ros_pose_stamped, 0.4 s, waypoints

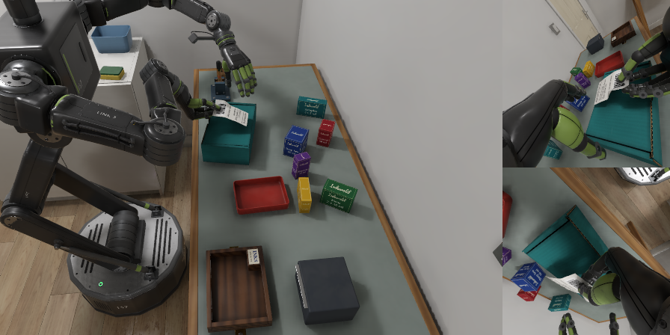R 466 5 130, 98 6 -20, -21 4 -98, 0, tips 15 40 124, 20 49 125, 4 52 125, -12 47 121, -27 49 110. L 535 88 152, 10 -24 -97, -38 89 -26, 96, tips 15 12 123, 21 -104 125, 4 -106 126, -12 -107 122, -28 -105 102. Base. Camera 475 -893 789, 8 69 -72, 99 -11 1
right_pose: {position: {x: 0.4658, y: 0.0050, z: 0.1296}, orientation: {x: -0.552, y: 0.545, z: -0.419, w: 0.472}}
right_gripper: {position: 0.0000}
right_thumb: {thumb_x: 0.0148, thumb_y: 0.0398, thumb_z: 0.1237}
right_index: {index_x: 0.0204, index_y: 0.0492, index_z: 0.1253}
right_middle: {middle_x: 0.0040, middle_y: 0.0519, middle_z: 0.1249}
right_ring: {ring_x: -0.0121, ring_y: 0.0470, ring_z: 0.1211}
right_little: {little_x: -0.0271, little_y: 0.0492, little_z: 0.1096}
left_pose: {position: {x: 0.5347, y: 0.0879, z: 0.1517}, orientation: {x: -0.196, y: 0.972, z: -0.130, w: 0.024}}
left_gripper: {position: 0.0960}
left_thumb: {thumb_x: 0.0146, thumb_y: 0.0117, thumb_z: 0.1228}
left_index: {index_x: 0.0210, index_y: -0.1038, index_z: 0.1249}
left_middle: {middle_x: 0.0041, middle_y: -0.1063, middle_z: 0.1258}
left_ring: {ring_x: -0.0123, ring_y: -0.1071, ring_z: 0.1219}
left_little: {little_x: -0.0281, little_y: -0.1049, little_z: 0.1019}
base: {forward: 0.0000, left: 0.0000, turn_left: 0.000}

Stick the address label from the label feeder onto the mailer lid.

right_pose: {position: {x: 0.4658, y: 0.0051, z: 0.1276}, orientation: {x: -0.552, y: 0.545, z: -0.419, w: 0.472}}
right_gripper: {position: 0.0003}
right_thumb: {thumb_x: 0.0176, thumb_y: 0.0539, thumb_z: 0.1186}
right_index: {index_x: 0.0197, index_y: 0.0389, index_z: 0.1214}
right_middle: {middle_x: 0.0044, middle_y: 0.0487, middle_z: 0.1235}
right_ring: {ring_x: -0.0121, ring_y: 0.0469, ring_z: 0.1211}
right_little: {little_x: -0.0271, little_y: 0.0491, little_z: 0.1096}
left_pose: {position: {x: 0.5345, y: 0.0853, z: 0.1515}, orientation: {x: -0.196, y: 0.972, z: -0.126, w: 0.025}}
left_thumb: {thumb_x: 0.0146, thumb_y: 0.0097, thumb_z: 0.1238}
left_index: {index_x: 0.0210, index_y: -0.1028, index_z: 0.1248}
left_middle: {middle_x: 0.0041, middle_y: -0.1043, middle_z: 0.1248}
left_ring: {ring_x: -0.0122, ring_y: -0.1041, ring_z: 0.1219}
left_little: {little_x: -0.0280, little_y: -0.1029, little_z: 0.1029}
base: {forward: 0.0001, left: 0.0000, turn_left: 0.000}
